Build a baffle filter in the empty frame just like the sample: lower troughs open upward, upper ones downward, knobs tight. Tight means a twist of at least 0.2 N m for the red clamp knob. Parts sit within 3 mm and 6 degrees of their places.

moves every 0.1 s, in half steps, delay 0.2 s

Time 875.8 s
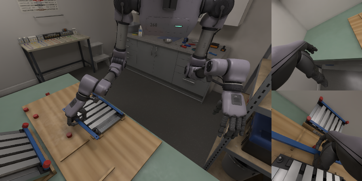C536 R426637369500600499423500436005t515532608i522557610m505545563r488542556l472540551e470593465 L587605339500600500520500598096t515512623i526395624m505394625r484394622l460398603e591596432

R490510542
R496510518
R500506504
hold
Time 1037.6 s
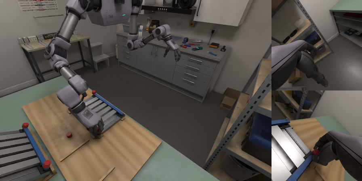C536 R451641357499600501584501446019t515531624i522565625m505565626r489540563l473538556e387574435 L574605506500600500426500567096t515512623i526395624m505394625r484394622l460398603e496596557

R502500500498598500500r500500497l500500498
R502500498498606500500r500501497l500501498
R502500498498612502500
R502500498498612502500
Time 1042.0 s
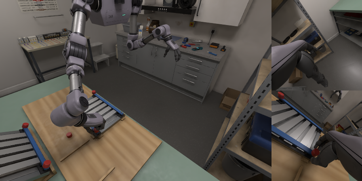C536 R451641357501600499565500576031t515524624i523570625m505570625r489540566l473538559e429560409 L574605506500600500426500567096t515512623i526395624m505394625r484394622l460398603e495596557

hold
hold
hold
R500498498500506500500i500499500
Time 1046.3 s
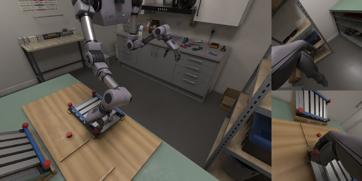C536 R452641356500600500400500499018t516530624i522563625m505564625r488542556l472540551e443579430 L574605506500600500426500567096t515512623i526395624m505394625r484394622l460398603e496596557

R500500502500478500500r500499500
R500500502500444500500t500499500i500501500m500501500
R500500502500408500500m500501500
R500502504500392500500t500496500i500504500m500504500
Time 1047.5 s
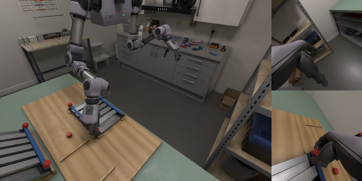C536 R452641358499600500512500401031t515524624i523570626m505570625r489540561l473538555e400587448 L574605506500600500426500567096t515512623i526395624m505394625r484394622l460398603e496596557

R496498496502404498500l500500501
R498500496504408498500r500500501
R500498496504410498500
R500496496502406498500
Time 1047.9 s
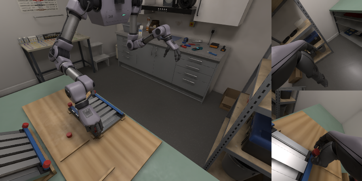C536 R451641358498600499583501445031t515524624i523570626m505570625r489540565l473538559e387574434 L574605506500600500426500567096t515512623i526395624m505394625r484394622l460398603e496596557

R498496496502400498500
R500496496502392498500
R502496498504396498500
R504498500504404500500
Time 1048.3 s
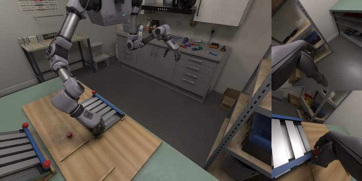C536 R450642357499600498600501504031t515524624i523570626m505570625r489540566l473538559e395571425 L574605506500600500426500567096t515512623i526395624m505394625r484394622l460398603e495596557

R504496502504426502500
R504496502502444502500
R500496502502464502500
R502496504
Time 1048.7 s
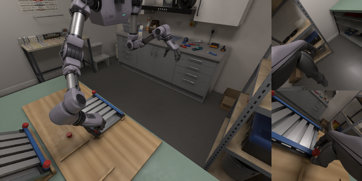C536 R451641357501600499571500570031t515524624i523570626m505570625r489540566l473538559e427562410 L574605506500600500426500567096t515512623i526395624m505394625r484394622l460398603e495596557

hold
hold
hold
hold
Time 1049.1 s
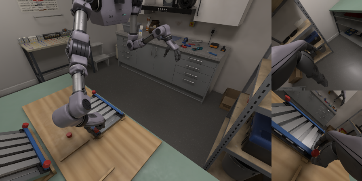C536 R451641357501600499563500578031t515524624i523570626m505570625r489540566l473538559e432558407 L574605506500600500426500567096t515512623i526395624m505394625r484394622l460398603e495596557

hold
R500500500e514484492
Re516484490
R502498498
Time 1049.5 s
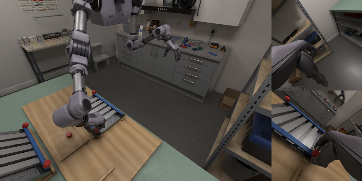C536 R451641357500600500563500578031t515524624i523570626m505570625r489540566l473538559e433557407 L574605506500600500426500567096t515512623i526395624m505394625r484394622l460398603e495596557

hold
hold
R498500498500506500500t500501500i500497500m500498500e482518510
R498500498500514500500t500504500i499494500m500495500
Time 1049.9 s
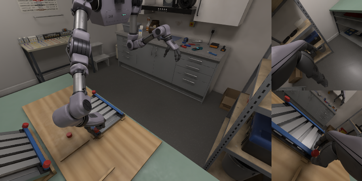C536 R451641357500600500563500578031t515524624i523570626m505570625r489540566l473538559e434556406 L574605506500600500426500567096t515512623i526395624m505394625r484394622l460398603e495596557

R498502500500536500500m500495500
R500502502500556500500t500504501i499494500m500495500
R498500502500566500500t500503500i500499499m500494499
R500500500498580498500t500504500m500499499
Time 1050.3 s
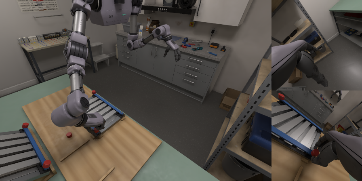C536 R451641357499600500577501564023t515527624i522566626m505566626r489540566l473538559e419566413 L574605506500600500426500567096t515512623i526395624m505394625r484394622l460398603e496596557

R498500498498600498500t500501499i500498499m500499499
R498500502500604498500t500506499i499493499m500497499r500500499
R500500502500602496500t501510497i499490498m500492498r500500497l500500498
R502500500498596496500t502514496i499490498m500491497
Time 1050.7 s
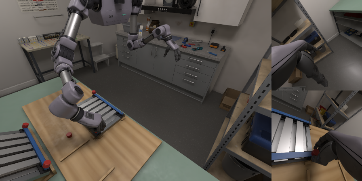C536 R451641357498600500600502505021t515529624i522566625m505566625r489540566l473538559e394571425 L574605506500600500426500567096t515512623i526395624m505394625r484394622l460398603e496596557

R500500500498592498500r500500497l500500497
R500498500498592498500r500500497
R502500500496598500500r500500497l500500498
R502500498496602500500r500500497l500500498
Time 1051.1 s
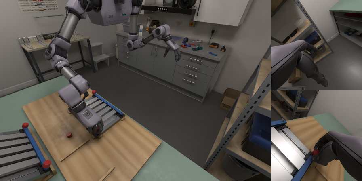C536 R451641357499600501584501446019t515530624i522563626m505564626r489540563l473538557e387574435 L574605506500600500426500567096t515512623i526395624m505394625r484394622l460398603e496596557

R502500498498606500500
R500500498498610502500r500501497l500501498
R500500498500612502500
R500500498500612502500
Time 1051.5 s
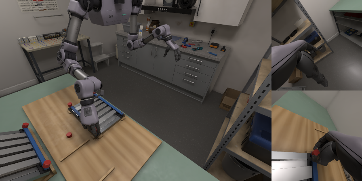C536 R452641357501600501514500401018t515530624i522563626m505564626r489540559l473538554e402587448 L574605506500600500426500567096t515512623i526395624m505394625r484394622l460398603e495596557

R500500500500614502500r500501499l500501498
R500500500500612504500
R500500500500612504500
R500500500502612502500
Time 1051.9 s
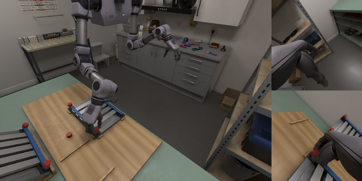C536 R452641357502600500436501423018t516530624i522563626m505564625r488542557l472539552e425589444 L574605506500600500426500567096t515512623i526395624m505394625r484394622l460398603e495596557

R500498502502594502500
R500498502502572502500
R500498502502544502500
R500498502502518502500
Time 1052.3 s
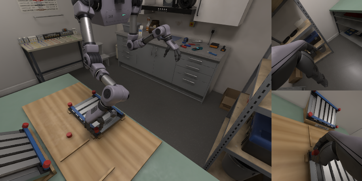C536 R452641356501600499402501480018t516530624i522563626m505564625r488542556l472539551e439582434 L574605506500600500426500567096t515512623i526395624m505394625r484394622l460398603e495596557

hold
hold
R500500502500498500500t500509498i500495498m500495498r500501500l500501500
R500500502500494500500t500502500i500499500m500499500r500501500l500501500
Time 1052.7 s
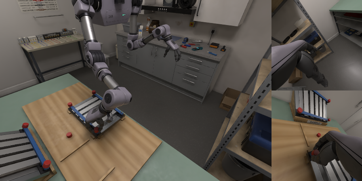C536 R452641356500600500400500500018t516530624i522563626m505564625r488542556l472539551e443578430 L574605506500600500426500567096t515512623i526395624m505394625r484394622l460398603e495596557

R502500502500488500500t500499500i500501500m500501500r500499500l500499500
R502500502502478500500r500499500l500499500
R500502502502444500500t500499500i500501500m500501500
R500502502500408500500m500501500
